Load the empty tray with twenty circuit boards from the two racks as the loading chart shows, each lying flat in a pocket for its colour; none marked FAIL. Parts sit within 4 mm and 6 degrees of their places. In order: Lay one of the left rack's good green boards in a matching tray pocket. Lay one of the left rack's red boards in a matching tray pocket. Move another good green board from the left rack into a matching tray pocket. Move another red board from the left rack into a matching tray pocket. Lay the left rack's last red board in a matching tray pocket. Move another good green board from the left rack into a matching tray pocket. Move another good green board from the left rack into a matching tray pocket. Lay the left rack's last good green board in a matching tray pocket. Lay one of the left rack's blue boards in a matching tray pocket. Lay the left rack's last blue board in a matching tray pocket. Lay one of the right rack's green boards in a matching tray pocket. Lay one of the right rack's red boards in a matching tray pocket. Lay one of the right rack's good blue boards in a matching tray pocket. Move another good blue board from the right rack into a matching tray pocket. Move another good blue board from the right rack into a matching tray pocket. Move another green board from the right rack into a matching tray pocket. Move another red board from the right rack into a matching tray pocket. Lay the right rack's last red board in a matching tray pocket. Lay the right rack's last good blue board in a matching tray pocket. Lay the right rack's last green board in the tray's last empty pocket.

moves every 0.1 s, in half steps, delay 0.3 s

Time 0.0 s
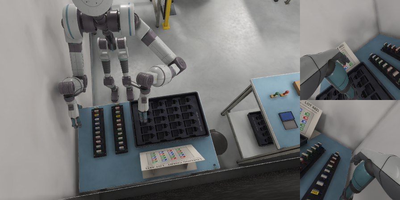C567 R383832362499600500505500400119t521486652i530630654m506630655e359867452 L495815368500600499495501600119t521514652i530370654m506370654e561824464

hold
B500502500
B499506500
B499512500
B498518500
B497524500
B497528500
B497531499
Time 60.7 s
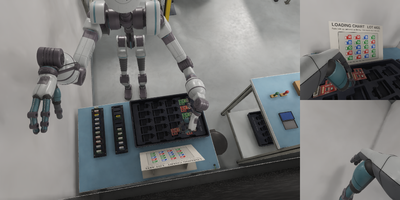C567 R417671303503559419503419441119t521486652i530630654m506630654e391762406 L572869350441580489484501599013t521466653i523421655m509445578e586857491

L500500500
hold
hold
hold
hold
L498512500502502500500
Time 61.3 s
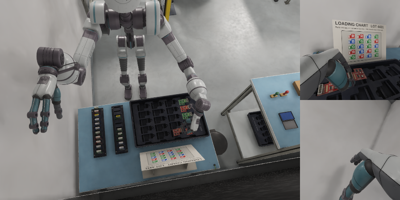C567 R417671303503559419503419441119t521486652i530630654m506630654e391762406 L574870350441580489482501598013t521466653i523421655m509445578e586857491

L498526498504504501500
L494538497504506501500
L491540496
L492532498502502500500
L496518499
hold
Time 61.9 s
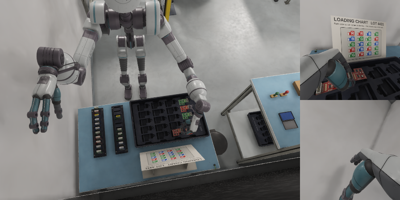C567 R417671303503559419503419441119t521486652i530630654m506630654e391762406 L574875350441580492485499599013t521466653i523421655m509445578e585857490

L498502500t504482495i503518495
hold
hold
Lt501491498i501509498
Lt499500500i500501500
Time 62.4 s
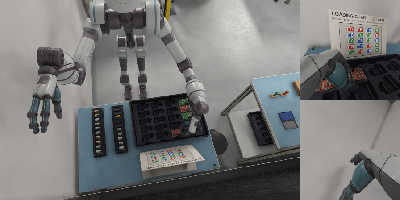C567 R417671303503559419503419441119t521486652i530630654m506630654e391762406 L573880350440580493486498599013t522466653i523421655m509445578e584857490

L500502500t499501500i500500499
L500500500t499501500i500500499
L500498500t500501500i500500499
L500492500i500499500
L500482500t500504500i499495500m500500501
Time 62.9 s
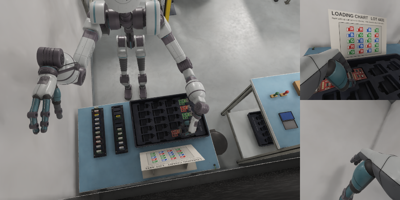C567 R417671303503559419503419441119t521486652i530630654m506630654e391762406 L573880349440580493486498599016t522468653i523419655m509445578e584858490

L498470500t500508500i499490500m500501507
L485448501497502495500t500506500i499493500m500502509
L467432504494502491500t500502500m500502509
L438438506487506481500m500500507e495508507
L411460507483510474500m500499505
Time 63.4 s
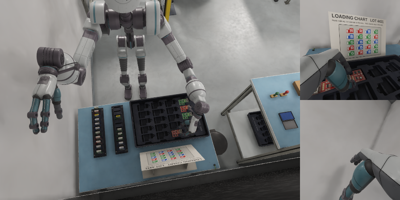C567 R417671303503559419503419441119t521486652i530630654m506630654e391762406 L572876349440580493486498599023t522472653i523413654m509445581e585857489

L395478508481512470500
L395484508480512468500
L397492509482514468500m500500501
L397494509484516468500
L399494507486516469500
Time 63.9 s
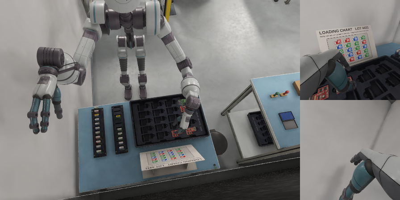C567 R417671303503559419503419441119t521486652i530630654m506630654e391762406 L555864351456589486493512599026t522474653i522410654m509446592e583859491

L403494508486518469500
L405496508488520469500
L407496509488522469500
L411496507488524469500
L415496508489526471500
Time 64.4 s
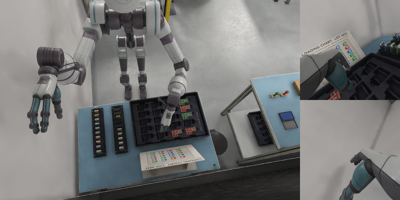C567 R417671303503559419503419441119t521486652i530630654m506630654e391762406 L529862353482595476512527596026t522474653i522410654m509446593e577862490

L417498509491526474500
L419496507491526474500
L421498507488528475500
L426498506488530475500
L427500508490530476500
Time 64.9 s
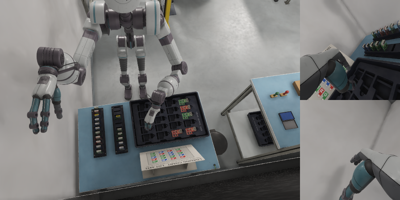C567 R417671303503559419503419441119t521486652i530630654m506630654e391762406 L506861354503594467541529587026t522474653i522410654m509446593e573862482

L429496507490530478500
L429498507490530478500
L431498507490530478500
L433498508490530480500
L435500508490532480500
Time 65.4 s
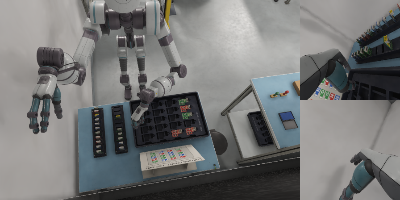C567 R417671303503559419503419441119t521486652i530630654m506630654e391762406 L486860356514588456568524569026t522474653i522410654m509446593e569859474

L438500506490532480500
L438502506489532482500
L438504504489532482500
L438510502487532481500
L436524496489530484500
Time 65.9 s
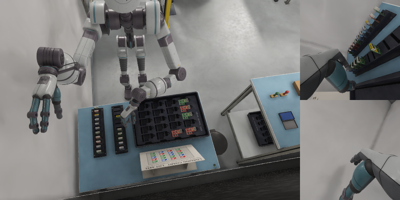C567 R417671303503559419503419441119t521486652i530630654m506630654e391762406 L469859357518579442588513545026t522474653i522410654m509446593e566855465

L437542490490526486500
L459550482495516493500
L484550479
L501536484
L503518493
